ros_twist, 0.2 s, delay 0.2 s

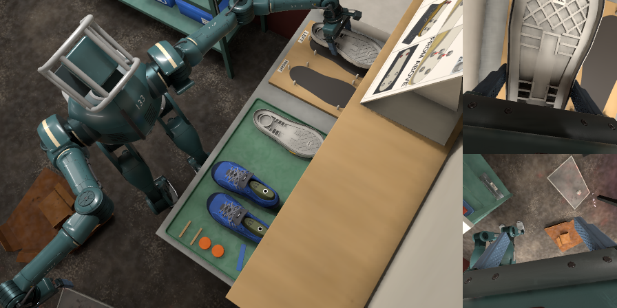R 429 -497 236, 0 0 -100, 0 -100 0, 110. L 244 809 99, 33 11 -94, 33 -94 1, 97. Base. Camera 864 58 1515, -34 10 -93, 58 80 -12

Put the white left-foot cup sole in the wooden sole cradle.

right_twist: {linear: {x: 0.000, y: 0.000, z: 0.000}, angular: {x: 0.00, y: 0.00, z: 0.00}}
right_gripper: {position: 0.110}
left_twist: {linear: {x: -0.001, y: 0.001, z: -0.075}, angular: {x: 0.00, y: 0.00, z: 0.00}}
left_gripper: {position: 0.087}
cmd_vel: {linear: {x: 0.000, y: 0.000}, angular: {z: 0.00}}
